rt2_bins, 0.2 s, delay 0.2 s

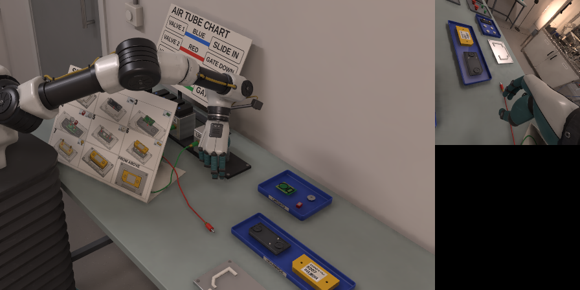R 391 -538 986, 4 -1 -100, -87 -49 -3, 27, tips 15 25 124, 23 68 125, 7 68 125, -10 40 66, -21 39 59. Base. Camera -580 -1278 1858, 66 51 -54, 63 -78 4

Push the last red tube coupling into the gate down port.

0 117 123 121 130 128 99 182 128 128 128 128 128 128 128 128 128 128 128 128 128 128 128 128 128 128
